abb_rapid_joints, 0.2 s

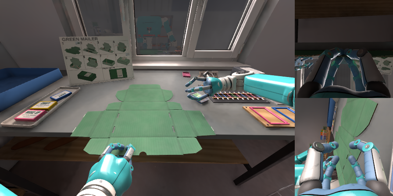R joints 45 22 -5 31 99 -89 105, 556 -193 810, 5 96 -26, -52 -20 -83, 35, tips 0 -24 123, 24 0 123, 0 24 123, -24 0 123. L joints 35 23 -97 119 -27 -100 53, 307 66 753, 83 -8 -56, -33 74 -59, 7, tips 0 9 122, 7 0 123, 0 -12 122, -11 0 123. Torso joints 433. Base. Head 0 35. Camera 164 0 1043, 82 0 -57, 0 -100 0
T_ROB_R: MoveAbsJ [45.1,21.6,-4.8,30.7,99.4,-88.6,105.3], vmax, fine, tool0;
T_ROB_R: g_MoveTo 35.0;
T_ROB_R: Set_thumb [0.0,-24.5,123.3];
T_ROB_R: Set_index [24.4,0.0,123.0];
T_ROB_R: Set_middle [0.0,23.9,123.0];
T_ROB_R: Set_ring [-24.4,0.0,123.0];
T_ROB_L: MoveAbsJ [34.9,22.9,-97.0,118.6,-27.1,-100.0,53.2], vmax, fine, tool0;
T_ROB_L: g_MoveTo 7.1;
T_ROB_L: Set_thumb [0.0,8.8,121.5];
T_ROB_L: Set_index [7.5,0.0,122.9];
T_ROB_L: Set_middle [0.0,-11.7,122.2];
T_ROB_L: Set_ring [-11.4,0.0,122.6];
Set_torso [433.2];
Set_base [0.0,0.0,0.0];
Set_head [0.0,35.0];

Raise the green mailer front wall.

T_ROB_R: MoveAbsJ [45.1,21.6,-4.8,30.8,99.4,-88.6,105.4], vmax, fine, tool0;
T_ROB_R: g_MoveTo 35.6;
T_ROB_R: Set_thumb [0.0,-24.6,122.6];
T_ROB_R: Set_index [24.5,0.0,123.0];
T_ROB_R: Set_middle [0.0,24.6,122.9];
T_ROB_R: Set_ring [-24.5,0.0,123.0];
T_ROB_L: MoveAbsJ [33.5,22.5,-98.6,116.5,-29.1,-99.5,54.4], vmax, fine, tool0;
T_ROB_L: g_MoveTo 0.0;
T_ROB_L: Set_thumb [0.0,-9.4,108.6];
T_ROB_L: Set_index [-21.0,0.0,98.7];
T_ROB_L: Set_middle [0.0,17.1,101.3];
T_ROB_L: Set_ring [17.9,0.0,100.6];
Set_base [-0.1,0.0,0.0];
